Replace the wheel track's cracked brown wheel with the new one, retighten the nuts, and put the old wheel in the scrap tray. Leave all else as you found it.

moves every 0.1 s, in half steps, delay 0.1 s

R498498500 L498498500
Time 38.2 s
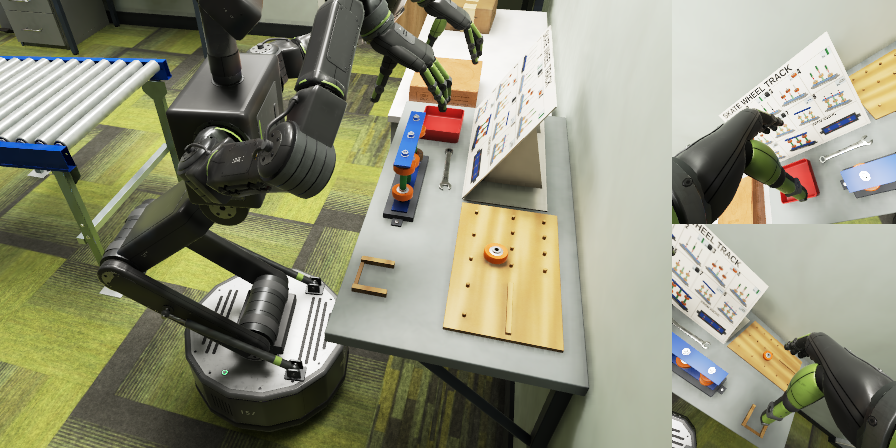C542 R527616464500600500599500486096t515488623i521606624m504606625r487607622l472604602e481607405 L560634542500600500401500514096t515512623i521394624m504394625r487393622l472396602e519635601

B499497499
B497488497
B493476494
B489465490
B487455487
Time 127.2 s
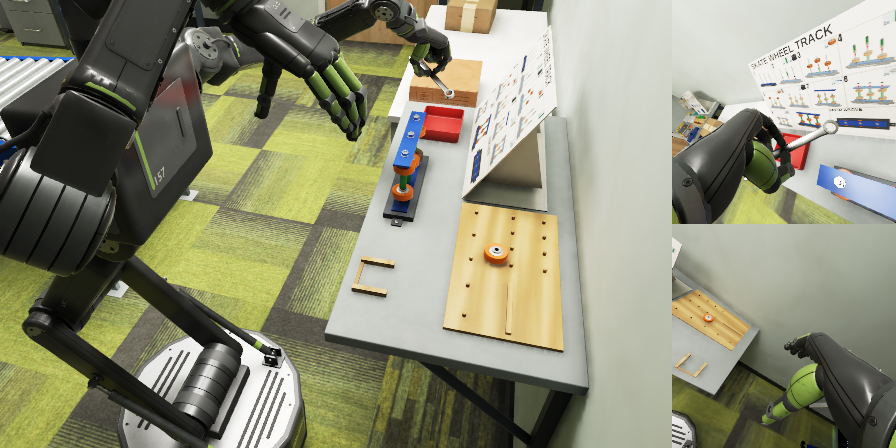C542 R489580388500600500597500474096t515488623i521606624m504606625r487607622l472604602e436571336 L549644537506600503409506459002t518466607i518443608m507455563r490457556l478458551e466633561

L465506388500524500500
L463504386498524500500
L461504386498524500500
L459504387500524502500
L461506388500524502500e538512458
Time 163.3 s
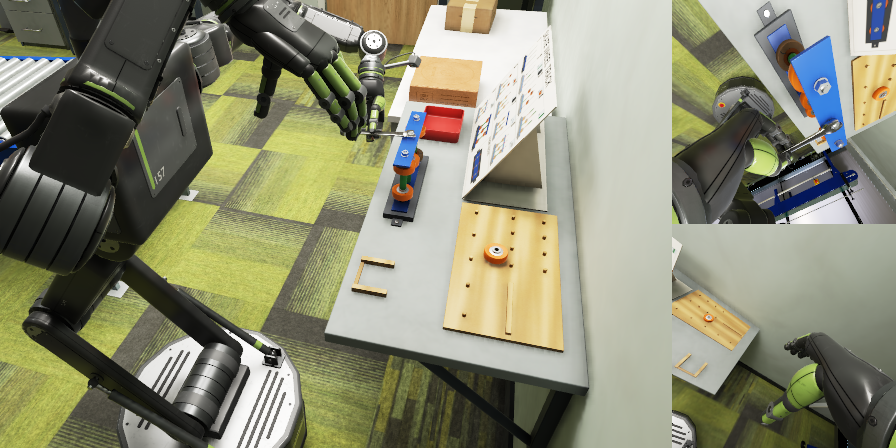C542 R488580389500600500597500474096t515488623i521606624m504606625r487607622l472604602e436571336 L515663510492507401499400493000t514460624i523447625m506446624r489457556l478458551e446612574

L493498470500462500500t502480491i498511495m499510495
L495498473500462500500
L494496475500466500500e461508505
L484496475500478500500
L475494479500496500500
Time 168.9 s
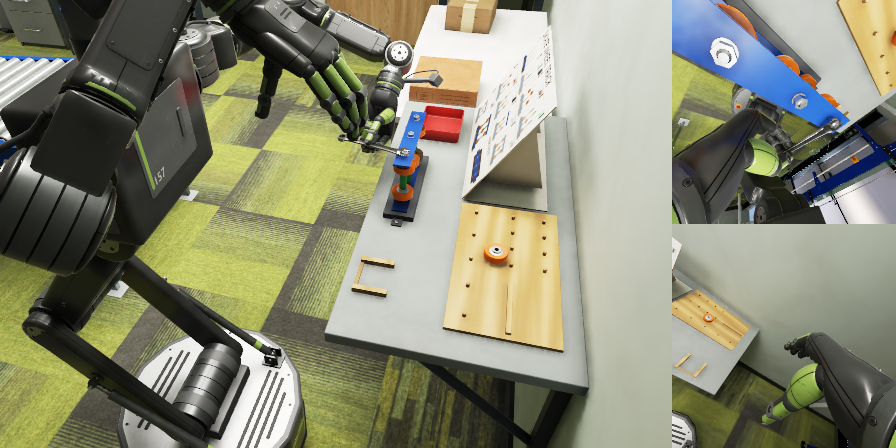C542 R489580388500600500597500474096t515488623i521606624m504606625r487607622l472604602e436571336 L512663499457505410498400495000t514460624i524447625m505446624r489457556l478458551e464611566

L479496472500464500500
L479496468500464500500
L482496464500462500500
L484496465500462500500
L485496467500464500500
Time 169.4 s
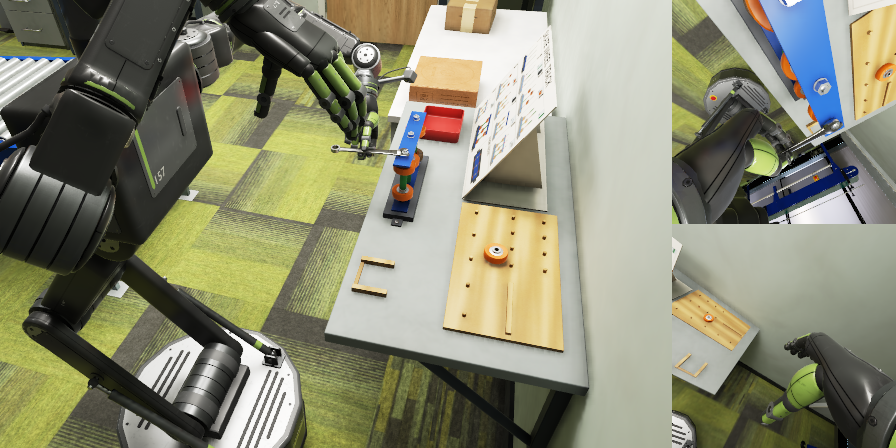C542 R489580389500600500597500474096t515488623i521606624m504606625r487607622l472604602e436571336 L510663492490505401499400495000t514460623i524447625m505446624r489457556l478458551e450612572

L489496468500464502500
L491498470500462502500t503480492i497512495
L495498471500462500500
L495496473500466498500
L488496478500478500500
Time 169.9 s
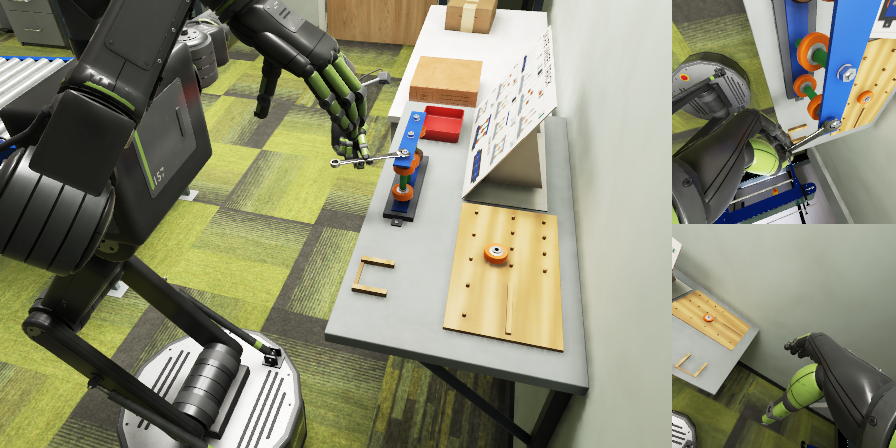C542 R489580389500600500597500474096t515488623i521606624m504606625r487607622l472604602e436571336 L509663484524505403501400495000t515460624i523447625m505446624r489457556l478458551e441612575

L481496482
L474490485
L472482485
L482486489
hold
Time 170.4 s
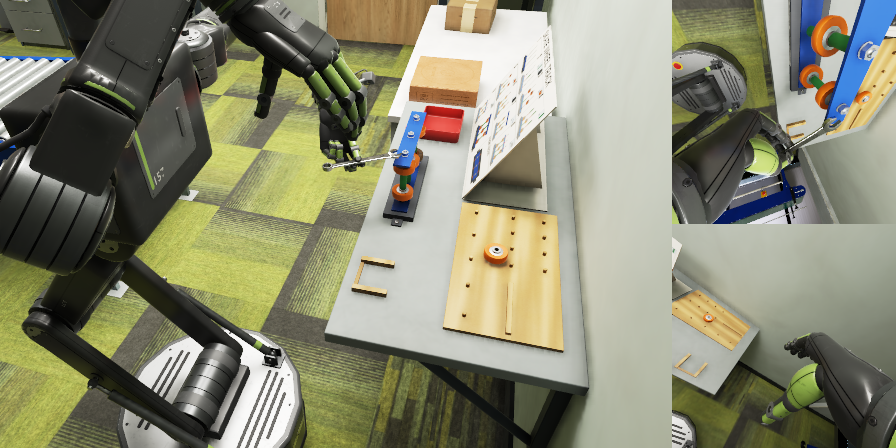C542 R489580389500600500597500474096t515488623i521606624m504606625r487607622l472604602e436571336 L504660480531505405502400495000t515460624i523447625m505446624r489457556l478458551e438612575

hold
hold
hold
hold
L497486516506528499500
L497472530511558498500
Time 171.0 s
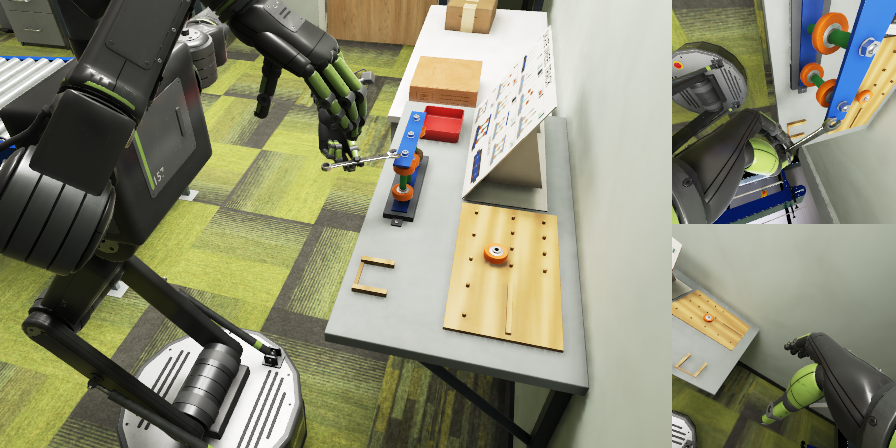C542 R489580389500600500597500474096t515488623i521606624m504606625r487607622l472604602e436571336 L504660480531505405502400495000t515460624i523447625m505446624r489457556l478458551e438612575

L506462513516568493500i497513494m500508496
L515466486525566486500
L520470467531566483500
Re500500500 L523470459533566483500e614472449
L522472457531564483500
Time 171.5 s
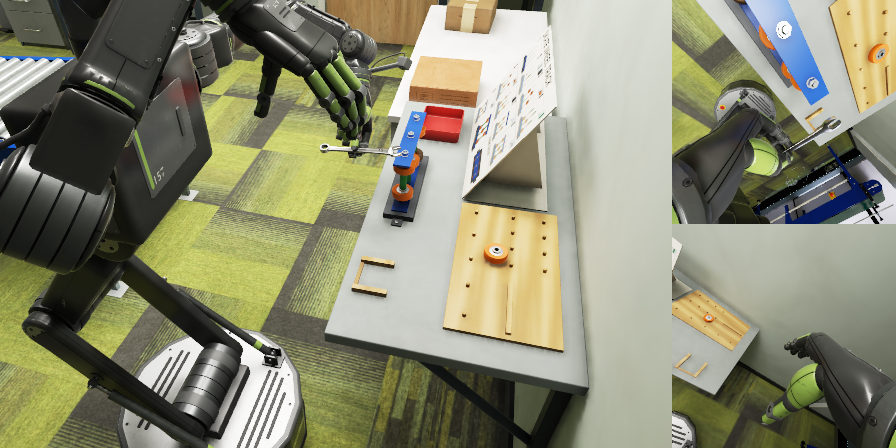C542 R489580389500600500597500474096t515488623i521606624m504606625r487607622l472604602e436571336 L505654481476524406487403478000t514460624i522447625m505446624r489457556l478458551e454611571

L519472459532564481500
L513480458532564481500
L514484456532564481500
L513492447529560475500e572462415
L513500439522556467500e556462421
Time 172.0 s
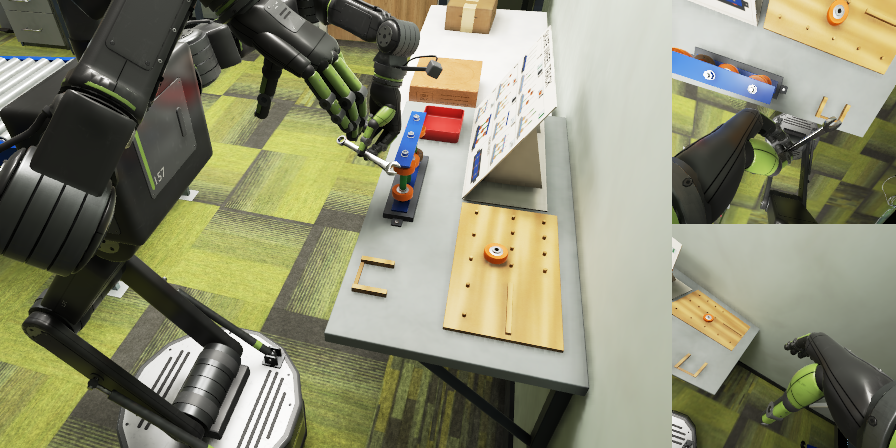C542 R489580389500600500597500474096t515488623i521606624m504606625r487607622l472604602e436571336 L509650472436555446455416469000t514460624i522447625m505446624r489457556l478458551e481601551

L508516432515554458500e545476429
L506532428511552451500
L503544425509552449500
L503550425507552448500
L503556427507550450500
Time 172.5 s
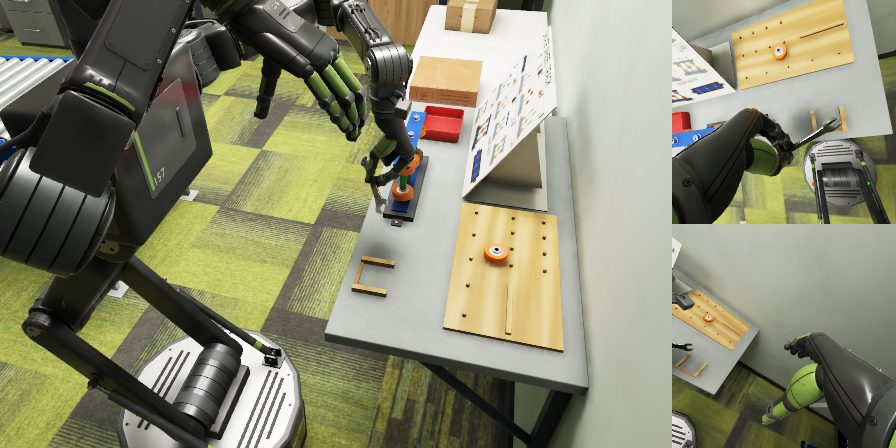C542 R489580388500600500597500474096t515488623i521606624m504606625r487607622l472604602e436571336 L513657455447584489416446491000t514460624i522447625m505446624r489457556l478458551e493596532

L502562431505546450500
L500574439498534453500
L499584447491520458500e519544449
L499586459490512466500e516550456
L497584471491508472500
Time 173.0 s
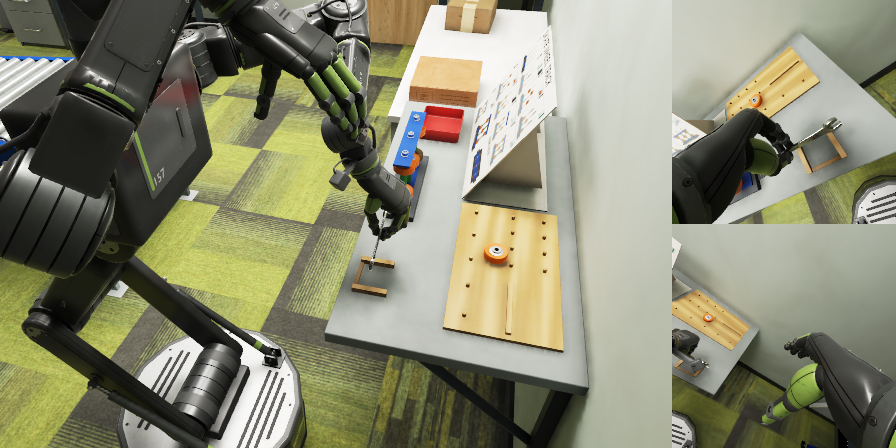C542 R489580388500600500597500474096t515488623i521606624m504606625r487607622l472604602e436571336 L516676438488599504404487523000t514460624i522447625m505446624r489457556l478458551e500602516

L495568485493504483500
L495548495
L496530501
L496518501
L498508502
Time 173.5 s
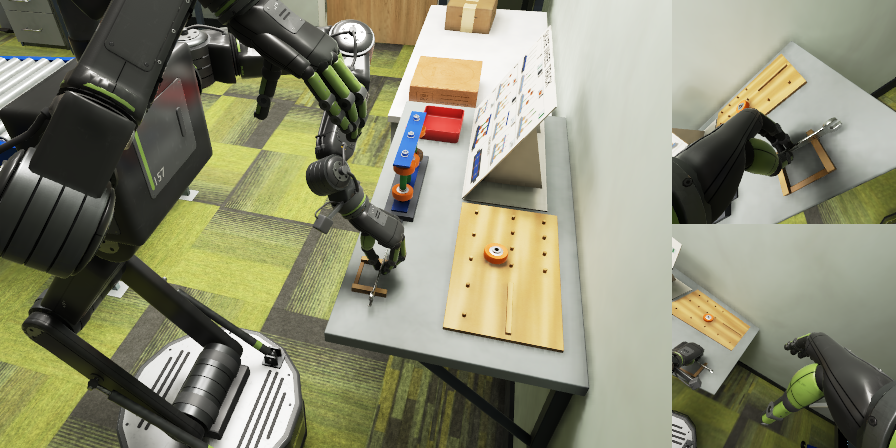C542 R489580388500600500597500474096t515488623i521606624m504606625r487607622l472604602e436571336 L516692433501600500404501528000t514460624i522447625m505446624r489457556l478458551e502613510

hold
L498498502t502480491
hold
hold
hold
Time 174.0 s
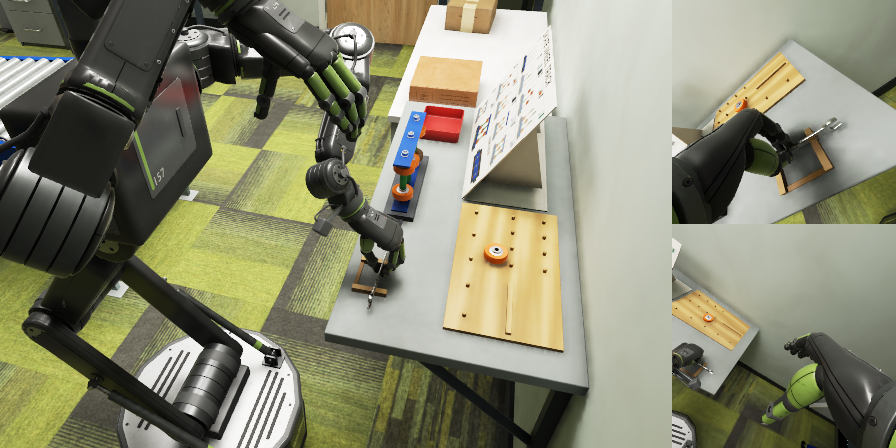C542 R489580388500600500597500474096t515488623i521606624m504606625r487607622l472604602e436571336 L516694434501600500404501528000t514460623i522447625m505446624r489457556l478458551e502614510

hold
hold
L499498504
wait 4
L498500500
hold
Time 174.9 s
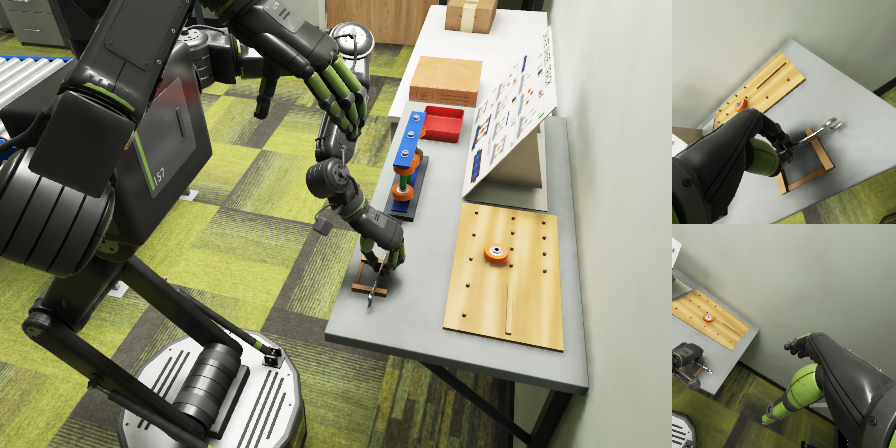C542 R489580388500600500597500474096t515488623i521606624m504606625r487607622l472604602e436571336 L516694434501600500404501528000t514460623i522447625m505446624r489457556l478458551e502614511

Lt502485494i499510496m500506497
Lt501495498i500503499m500502499
Lt500501500i500499500m500499500
Lt500502500i500497500m500497500
Li499498500m500498500
